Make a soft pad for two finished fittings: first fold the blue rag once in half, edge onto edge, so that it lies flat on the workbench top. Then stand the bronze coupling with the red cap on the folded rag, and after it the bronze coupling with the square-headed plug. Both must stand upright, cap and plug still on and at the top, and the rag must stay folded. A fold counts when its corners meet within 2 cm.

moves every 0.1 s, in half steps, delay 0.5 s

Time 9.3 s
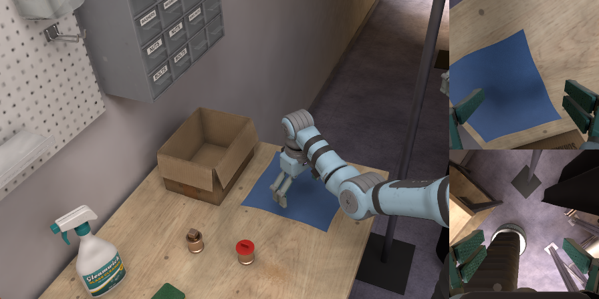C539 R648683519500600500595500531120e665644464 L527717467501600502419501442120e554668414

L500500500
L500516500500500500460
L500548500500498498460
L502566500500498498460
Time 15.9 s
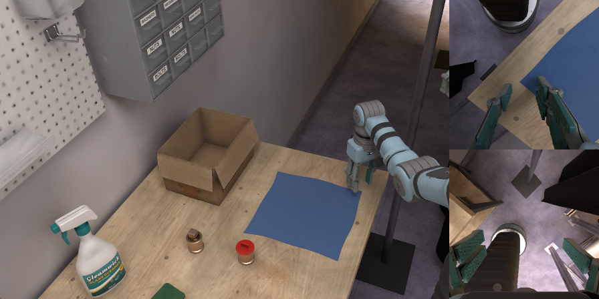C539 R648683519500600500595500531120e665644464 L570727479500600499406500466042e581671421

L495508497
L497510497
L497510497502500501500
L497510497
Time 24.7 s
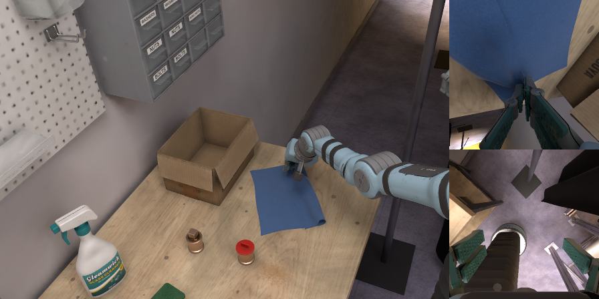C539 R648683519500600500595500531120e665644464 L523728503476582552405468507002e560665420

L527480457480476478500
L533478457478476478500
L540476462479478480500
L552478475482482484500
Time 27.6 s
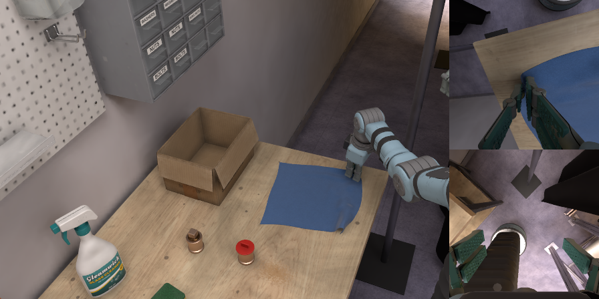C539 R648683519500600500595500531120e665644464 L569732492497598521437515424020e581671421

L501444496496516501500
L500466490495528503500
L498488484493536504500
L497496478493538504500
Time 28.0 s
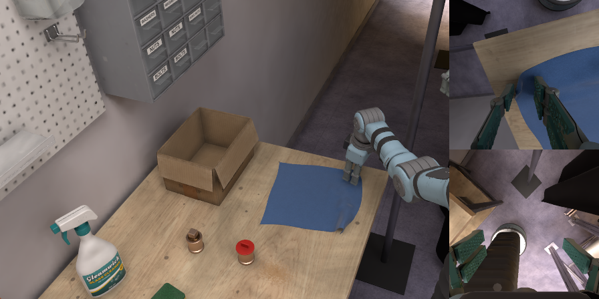C539 R648683519500600500595500531120e665644464 L568731492497598521437514424034e581671421

L496500474492536502500
L497502470492538502500
L498504466493538504500
L497506462493536504500
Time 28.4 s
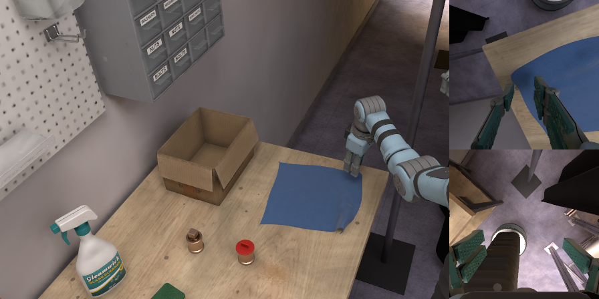C539 R648683519500600500595500531120e665644464 L568722491498598519426512434034e581671421

L495508460491538504500
L495508462490538502500
L496510464492536502500
L496512466493538504500
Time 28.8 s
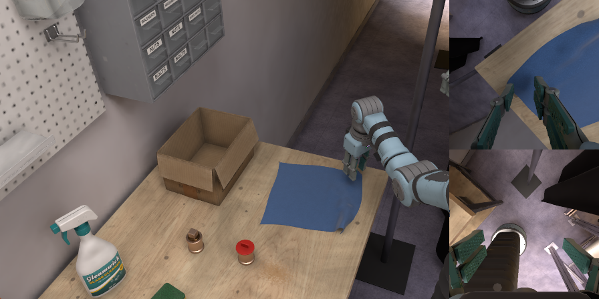C539 R648683519500600500595500531120e665644464 L568722485501599515410507457034e581675418

L496514468491538504500
L497514472491536504500
L497514480493536504496
L499514486492536502500
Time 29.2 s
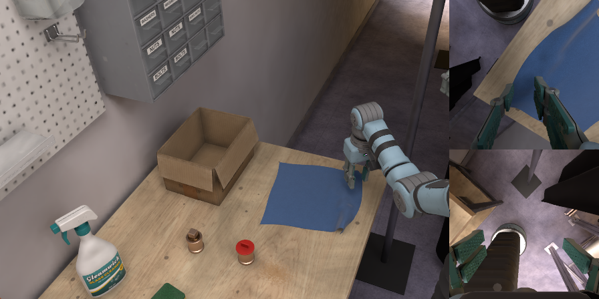C539 R648683519500600500595500531120e665644464 L567723477502600509401503484034e580679414

L500512492494528501500
L499504496496514501500
hold
L500500500
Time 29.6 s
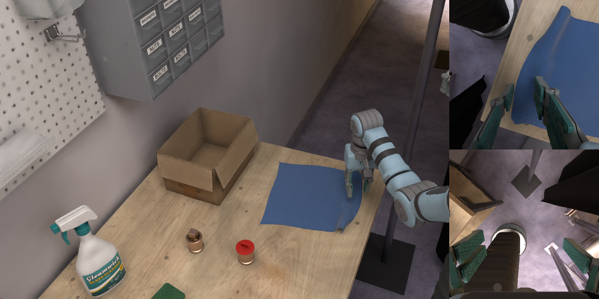C539 R648683519500600500595500531120e665644464 L566726471501600504401500512034e581681412

hold
hold
hold
L499504496505500513514
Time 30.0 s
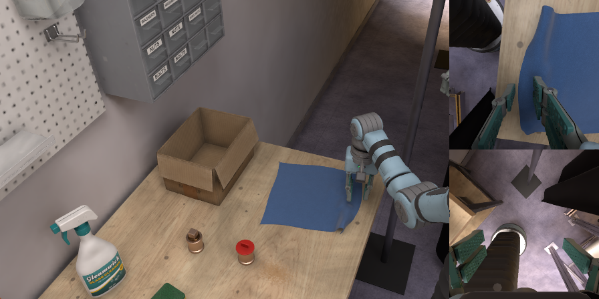C539 R648683519500600500595500531120e665644464 L566728469500600500404500528030e581681412

L499510494510500526500
L499520494508500525500
L499524496504500516500
L500518498502500508500
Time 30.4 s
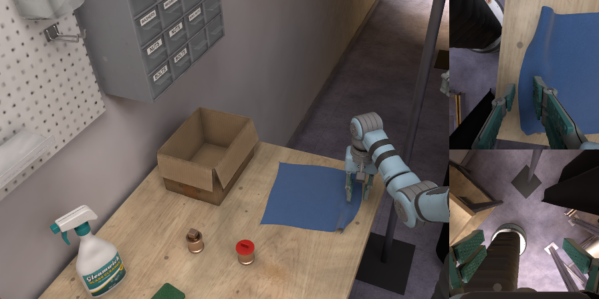C539 R648683519500600500595500531120e665644464 L566728469500600500404500528030e581681412

hold
hold
hold
L502488508503488497497
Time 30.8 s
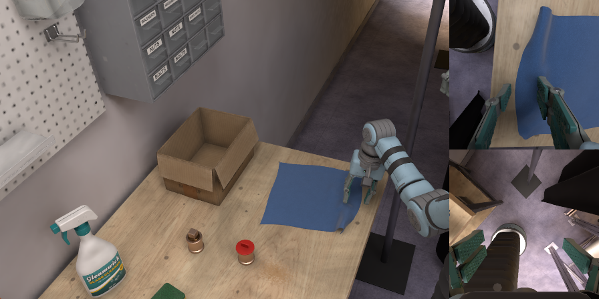C539 R648683519500600500595500531120e665644464 L565732468485599505405484528044e588684408

L506476517508474492497
L508476527508470490497
L511480538508470490500
L514484548508470490500
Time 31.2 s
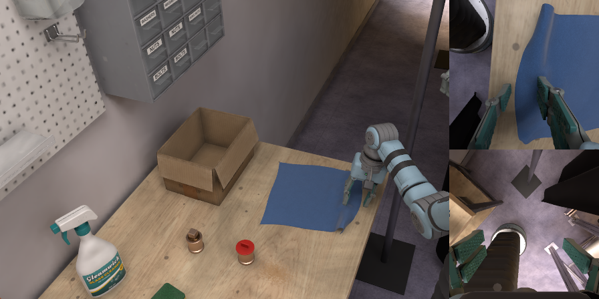C539 R648683519500600500595500531120e665644464 L565733468484599505405483528044e588685407

L515486556510470489500
L516490558510470489500
L516492560510470489500
L516496558510470491500
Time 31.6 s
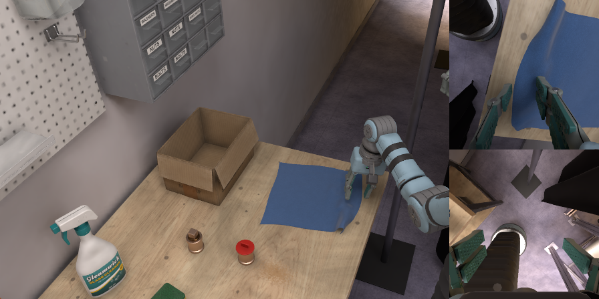C539 R648683519500600500595500531120e665644464 L567729474488599508401488507041e587681412

L515498554512470491500
L514504548512472489500
L512508540510474491500
L508504523509484494500
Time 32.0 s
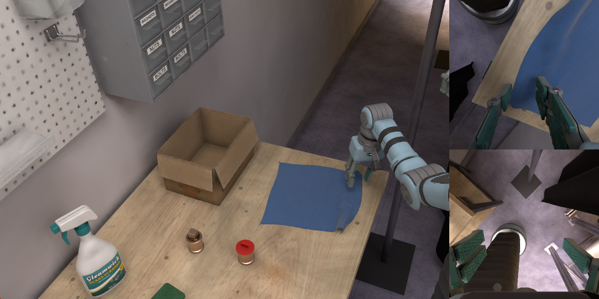C539 R648683519500600500595500531120e665644464 L570727486494599511401495483041e584672421

hold
hold
hold
hold
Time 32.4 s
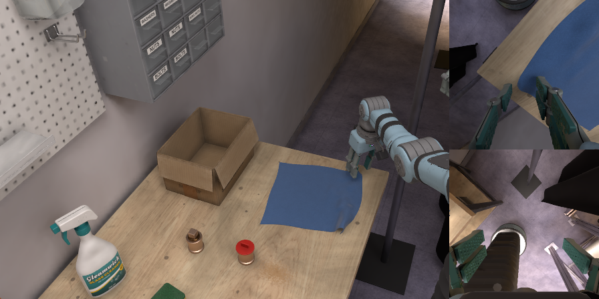C539 R648683519500600500595500531120e665644464 L573728496497599516407503463041e582660428

R500504500
R500512500e500512500 L498498500e502514500
R500520500e500522500 Le503528497
R500526500e500530500 Le503538497
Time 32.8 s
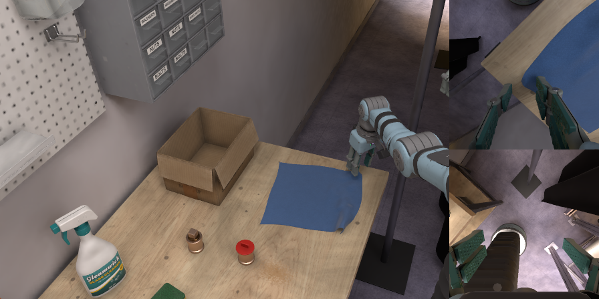C539 R648683519500600500595500531120e665644464 L574728497498598518408505460041e582661428

R500530500e500534500 Le504538499
R500534500e500538500 Le504538501
R500536500e500538500 L502498500e505538503
R500536500e500538500 Le503534503
